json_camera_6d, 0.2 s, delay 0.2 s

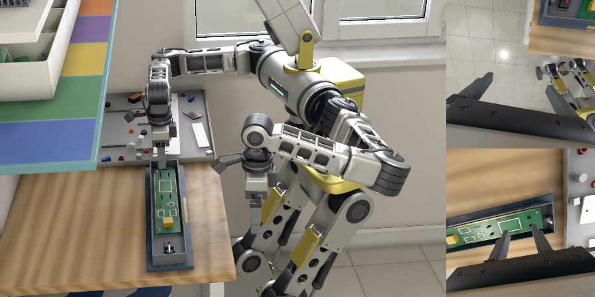R -175 31 1883, 0 87 50, -11 -50 86, 45. L 73 143 1489, 1 86 51, 4 -51 86, 110. Base. Camera 1075, -1 -86 -51
{"right": {"position": [-0.175, 0.031, 1.883], "rotation": [-0.994, 0.051, -0.094, -0.107, -0.497, 0.861], "gripper": 0.045}, "left": {"position": [0.073, 0.143, 1.489], "rotation": [-0.999, -0.012, 0.035, 0.036, -0.507, 0.861], "gripper": 0.110}, "base": [0.000, 0.000, 0.000]}

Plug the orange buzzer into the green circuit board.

{"right": {"position": [-0.202, -0.013, 1.948], "rotation": [-0.995, 0.050, -0.084, -0.098, -0.504, 0.858], "gripper": 0.039}, "left": {"position": [0.073, 0.143, 1.489], "rotation": [-0.999, -0.012, 0.035, 0.036, -0.507, 0.861], "gripper": 0.110}, "base": [0.000, 0.000, 0.000]}
